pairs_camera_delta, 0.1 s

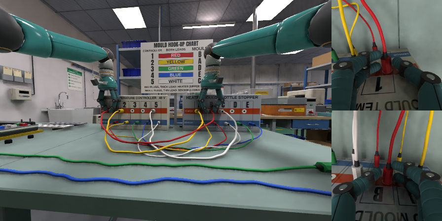R 195 -5 484, 1 99 13, -100 1 -5, 18, tips 0 -17 146, 12 17 147, -12 18 147. L -269 -8 524, 0 99 13, -97 -3 23, 18, tips 0 18 146, 12 -17 147, -12 -18 148. Base. Camera 123, 0 -100 -5

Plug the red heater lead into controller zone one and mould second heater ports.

R: position x=+0 y=+0 z=+0 grip=+9 thumb thumb_x=+0 thumb_y=-5 thumb_z=+0 index index_x=+0 index_y=+4 index_z=+0 middle middle_x=+0 middle_y=+3 middle_z=+0 | L: position x=+0 y=+0 z=+0 grip=+8 thumb thumb_x=+0 thumb_y=+4 thumb_z=+0 index index_x=+0 index_y=-4 index_z=+0 middle middle_x=+0 middle_y=-4 middle_z=+0 | base forward=+0 left=+0 turn_left=+0.0
